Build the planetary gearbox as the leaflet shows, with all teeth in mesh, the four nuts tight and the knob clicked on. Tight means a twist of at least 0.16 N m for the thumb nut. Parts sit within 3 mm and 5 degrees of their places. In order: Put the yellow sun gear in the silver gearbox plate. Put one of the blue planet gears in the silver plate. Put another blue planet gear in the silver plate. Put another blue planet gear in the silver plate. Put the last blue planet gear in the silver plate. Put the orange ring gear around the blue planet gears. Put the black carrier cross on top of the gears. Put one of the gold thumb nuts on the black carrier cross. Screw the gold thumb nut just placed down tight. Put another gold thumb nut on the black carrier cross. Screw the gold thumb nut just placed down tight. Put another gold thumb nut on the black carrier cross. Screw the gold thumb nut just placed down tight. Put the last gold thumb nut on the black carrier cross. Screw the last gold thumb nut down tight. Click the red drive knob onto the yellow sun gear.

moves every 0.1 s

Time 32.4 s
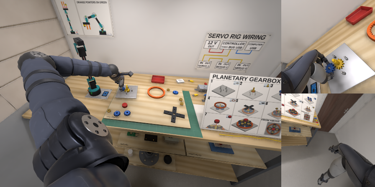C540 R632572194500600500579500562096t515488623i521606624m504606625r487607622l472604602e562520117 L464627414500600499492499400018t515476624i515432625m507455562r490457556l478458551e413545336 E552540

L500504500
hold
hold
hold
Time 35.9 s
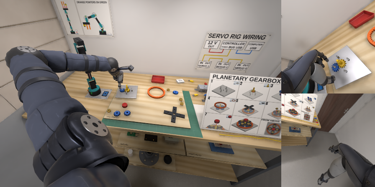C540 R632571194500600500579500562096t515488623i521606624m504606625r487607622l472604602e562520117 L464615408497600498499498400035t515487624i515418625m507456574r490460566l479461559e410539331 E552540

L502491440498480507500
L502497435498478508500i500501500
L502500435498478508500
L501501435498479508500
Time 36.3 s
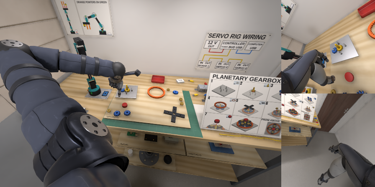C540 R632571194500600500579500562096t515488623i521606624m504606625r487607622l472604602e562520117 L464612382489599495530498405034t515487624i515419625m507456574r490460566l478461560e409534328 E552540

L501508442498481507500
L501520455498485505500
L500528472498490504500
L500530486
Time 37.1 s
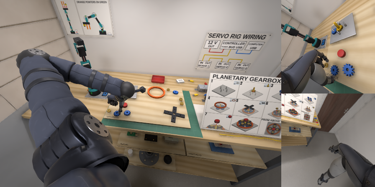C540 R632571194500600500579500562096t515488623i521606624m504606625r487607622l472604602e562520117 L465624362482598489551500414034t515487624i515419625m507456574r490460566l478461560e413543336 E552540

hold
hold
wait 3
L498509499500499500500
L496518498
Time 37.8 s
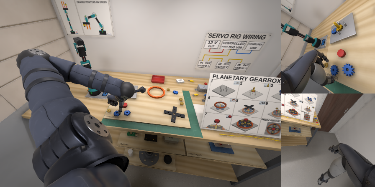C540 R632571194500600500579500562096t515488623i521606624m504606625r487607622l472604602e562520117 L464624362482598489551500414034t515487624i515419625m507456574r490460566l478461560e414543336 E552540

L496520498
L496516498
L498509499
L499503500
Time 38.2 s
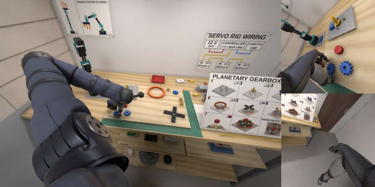C540 R632571194500600500579500562096t515488623i521606624m504606625r487607622l472604602e562520117 L463632361482598489551500414034t515487624i515419625m507456574r490460566l478461560e415545337 E552540

L500500500
hold
Lt501496500i500504500
Lt501495500i500505500
hold
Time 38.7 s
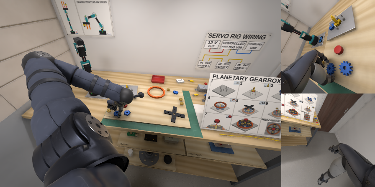C540 R632571194500600500579500562096t515488623i521606624m504606625r487607622l472604602e562520117 L463632361482598489551500414029t515484624i515423625m507456574r490460566l478461560e415545337 E552540

Lt500496500i500505500
Lt500497500i500505500
Lt500497500
Lt500497500i500504500
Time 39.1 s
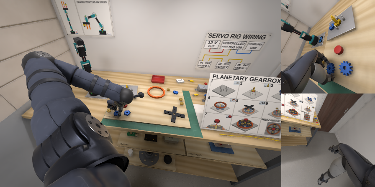C540 R632571194500600500579500562096t515488623i521606624m504606625r487607622l472604602e562520117 L463632361482598489551500414023t515480624i516428625m507456574r490460566l478461560e414545337 E552540

Lt500496500i500504500
Li500504500
Lt500496499i500504499
Lt500488498i501512497m500500498r500500497l501499498
Lt501479495i502520494m500500497
Lt502478494i503521493m500500497r500500497l501499497
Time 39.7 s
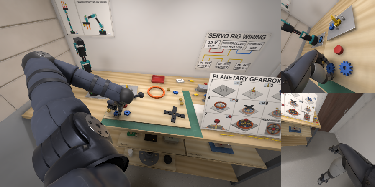C540 R632571194500600500579500562096t515488623i521606624m504606625r487607622l472604602e562520117 L463632361482598489551500414018t515477624i515431625m507456572r490460564l479460558e414545337 E552540

L500498500t502477494i503522494m500500497r500500497
L500488500m500500497r500500497l500500498
L500475501501501500500m500500497r500500497l500500498
L501462501501503500500m500500497r500500497l500500498
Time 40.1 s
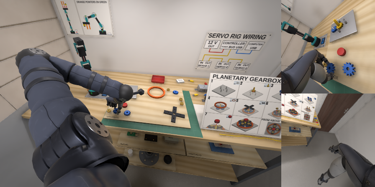C540 R632571194500600500579500562096t515488623i521606624m504606625r487607622l472604602e562520117 L463625361482598490550501414018t515477624i515432625m507456568r490460560l479460555e413542335 E552540

L502456505500505500500
L505462523499510500500i504522493m500500497r500499497l500499498
L510473543499514500500
L514485554500517500500
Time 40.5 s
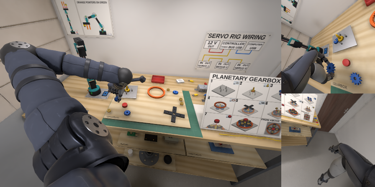C540 R632571194500600500579500562096t515488623i521606624m504606625r487607622l472604602e562520117 L466610373480598492536500407017t515477624i516432625m507456565r490459557l478459553e411536331 E552540

L517494557500519500500m500499498r499499499l500499498
L520499558500520500500
L522501558501519499500
L524503555501518499500r500499499
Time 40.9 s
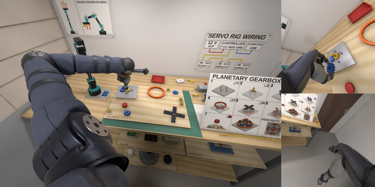C540 R632571194500600500579500562096t515488623i521606624m504606625r487607622l472604602e562520117 L473610395479598497512499401018t515477624i516432625m507455563r490458557l478458551e414545337 E552540

L525506551501516500500
L521515540501513500500
L515523528501509500500
L509525514
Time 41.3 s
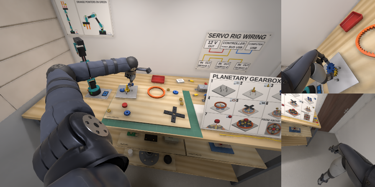C540 R632571194500600500579500562096t515488623i521606624m504606625r487607622l472604602e562520117 L482616413479598501492499400018t515477624i516432625m507455563r490458556l478458551e422560344 E552540

L504523505
L501514500501501500500
hold
hold
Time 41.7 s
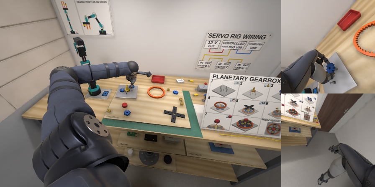C540 R632571194500600500579500562096t515488623i521606624m504606625r487607622l472604602e562520117 L483621414479598502491500400018t515477624i516432625m507455563r490458556l478458551e423562344 E552540

hold
hold
L500505500501499499500t504478494i502522493
L500510500501498499500
L500512499500498500500
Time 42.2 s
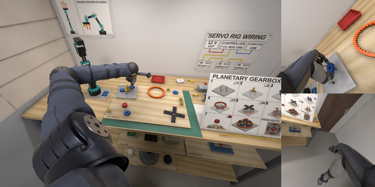C540 R632571194500600500579500562096t515488623i521606624m504606625r487607622l472604602e562520117 L483623414480598502493501400018t516477624i516432625m507455563r490458556l478458551e423563344 E552540

L500511500
L500506500
hold
hold
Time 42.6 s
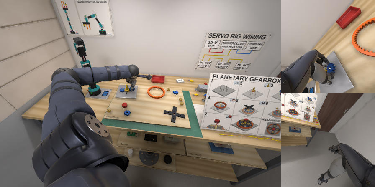C540 R632571194500600500579500562096t515488623i521606624m504606625r487607622l472604602e562520117 L483626413479598502494500400018t517477624i516432625m507455563r490458556l478458551e424564345 E552540

Lt501478494
hold
L499501501500503500500
L498501501500506500500
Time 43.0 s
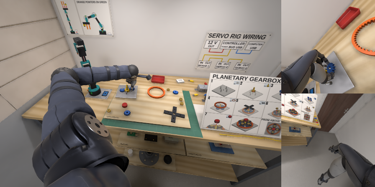C540 R632571194500600500579500562096t515488623i521606624m504606625r487607622l472604602e562520117 L482626414479598502491500400018t517477624i516432625m507455563r490458556l478458551e423563344 E552540

L498502500500505500500
L500503500
L500504500
L500505500
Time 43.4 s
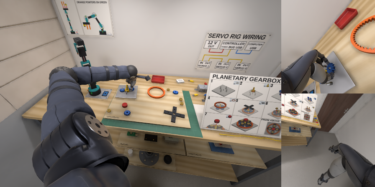C540 R632571194500600500579500562096t515488623i521606624m504606625r487607622l472604602e562520117 L482627414480598503488501401018t516477624i516432625m507455563r490458556l478458551e423562344 E552540

hold
hold
L500502500500499500500
L501500500500497500500
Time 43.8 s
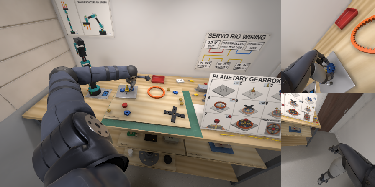C540 R632571194500600500579500562096t515488623i521606624m504606625r487607622l472604602e562520117 L482626414480598503489501401018t516477624i516432625m507455563r490458556l478458551e423562344 E552540

L501501499
L502501499
L501501500
hold
